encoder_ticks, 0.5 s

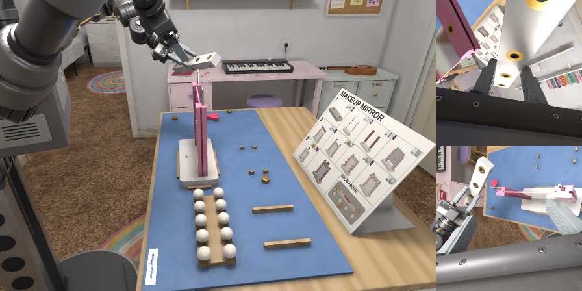R joints 140 39 -94 133 -59 8 23, 439 -110 1247, 53 45 -72, 7 -87 -50, 110. L joints 117 46 -108 133 -34 -32 88, 548 127 1143, 72 -53 -44, 68 42 61, 39. Torso joints 713. Base. Camera 225 -925 1386, 34 81 -48, 92 -38 0
3644,2493,976,3565,1380,2141,2308,110,3380,2574,815,3556,1663,1683,3050,39,713,0,0,2048

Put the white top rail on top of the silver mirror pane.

3643,2492,975,3565,1379,2140,2308,110,3297,2519,913,3586,1811,1557,2632,30,713,0,0,2048
